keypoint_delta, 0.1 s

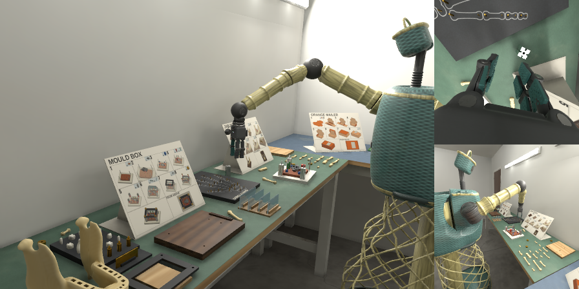R 127 490 1936, 1 100 0, -36 1 93, 44. Base. Camera 1487, 1 22 97, 100 -4 0

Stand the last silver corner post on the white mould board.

R478510511494499498502499500 B500500500
